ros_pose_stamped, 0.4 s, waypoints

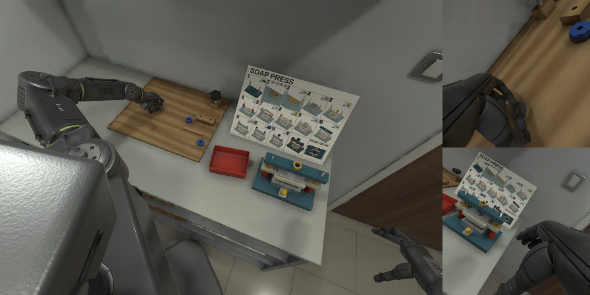R 542 -187 251, -10 26 -96, 72 68 12, 81, tips 13 -10 103, 18 89 104, 3 90 105, -11 90 102, -24 88 86. L 265 682 25, 0 0 -100, -91 -42 0, 13, tips 14 -22 90, 15 -57 91, 5 -38 54, -8 -35 49, -18 -34 44. Base. Camera 187 -57 753, 29 47 -83, 88 -47 4
right_pose: {position: {x: 0.5421, y: -0.1873, z: 0.2507}, orientation: {x: -0.383, y: -0.913, z: -0.104, w: 0.096}}
right_gripper: {position: 0.0806}
right_thumb: {thumb_x: 0.0126, thumb_y: -0.0103, thumb_z: 0.1033}
right_index: {index_x: 0.0177, index_y: 0.0890, index_z: 0.1043}
right_middle: {middle_x: 0.0033, middle_y: 0.0895, middle_z: 0.1053}
right_ring: {ring_x: -0.0105, ring_y: 0.0899, ring_z: 0.1022}
right_little: {little_x: -0.0236, little_y: 0.0879, little_z: 0.0857}
left_pose: {position: {x: 0.2651, y: 0.6815, z: 0.0250}, orientation: {x: 0.844, y: -0.537, z: 0.001, w: 0.001}}
left_gripper: {position: 0.0131}
left_thumb: {thumb_x: 0.0141, thumb_y: -0.0216, thumb_z: 0.0903}
left_index: {index_x: 0.0148, index_y: -0.0569, index_z: 0.0908}
left_middle: {middle_x: 0.0054, middle_y: -0.0376, middle_z: 0.0537}
left_ring: {ring_x: -0.0082, ring_y: -0.0351, ring_z: 0.0486}
left_little: {little_x: -0.0181, little_y: -0.0344, little_z: 0.0439}
base: {forward: 0.0000, left: 0.0000, turn_left: 0.000}

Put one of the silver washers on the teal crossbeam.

right_pose: {position: {x: 0.5421, y: -0.1871, z: 0.2507}, orientation: {x: -0.383, y: -0.913, z: -0.104, w: 0.097}}
right_thumb: {thumb_x: 0.0125, thumb_y: -0.0103, thumb_z: 0.1033}
left_pose: {position: {x: 0.3102, y: 0.5368, z: 0.0740}, orientation: {x: 0.800, y: -0.601, z: 0.002, w: 0.002}}
left_gripper: {position: 0.0000}
left_thumb: {thumb_x: 0.0146, thumb_y: -0.0252, thumb_z: 0.0894}
left_index: {index_x: 0.0153, index_y: -0.0533, index_z: 0.0896}
left_middle: {middle_x: 0.0054, middle_y: -0.0376, middle_z: 0.0536}
left_ring: {ring_x: -0.0083, ring_y: -0.0347, ring_z: 0.0489}
left_little: {little_x: -0.0177, little_y: -0.0338, little_z: 0.0445}
base: {forward: -0.0001, left: 0.0001, turn_left: 0.001}
